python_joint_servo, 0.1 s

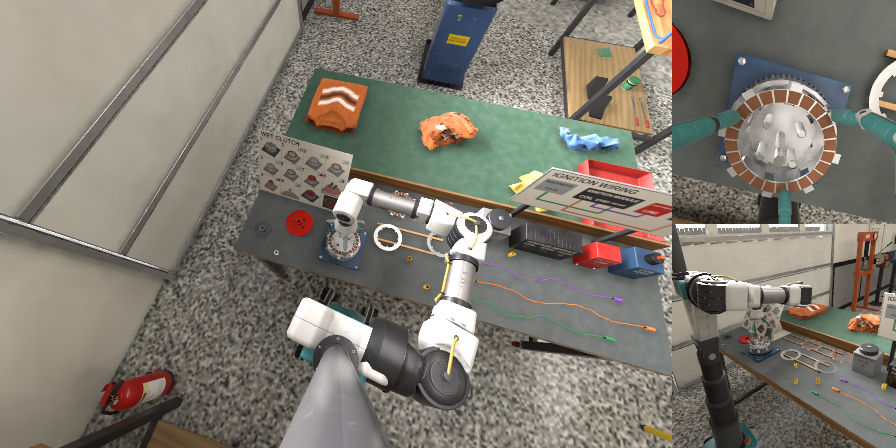R joints 80 8 -97 98 -101 84 9, 359 129 99, -1 0 -100, -13 -99 0, 115, tips 0 -61 199, 55 33 199, -57 34 199. Torso joints 476. Base. Camera 31 20 1116, 34 15 -93, 41 -91 0
arm.servo_j([1.401, 0.133, -1.685, 1.708, -1.758, 1.462, 0.153])
arm.gripper.move(0.115)
arm.move_thumb(0.000, -0.061, 0.199)
arm.move_index(0.055, 0.033, 0.199)
arm.move_middle(-0.057, 0.034, 0.199)
torso.move(0.476)
base.move(0.000, 0.000, 0.000)

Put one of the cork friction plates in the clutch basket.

arm.servo_j([1.395, 0.134, -1.690, 1.707, -1.764, 1.455, 0.153])
arm.gripper.move(0.101)
arm.move_thumb(0.000, -0.039, 0.198)
arm.move_index(0.025, 0.015, 0.197)
arm.move_middle(-0.026, 0.015, 0.197)
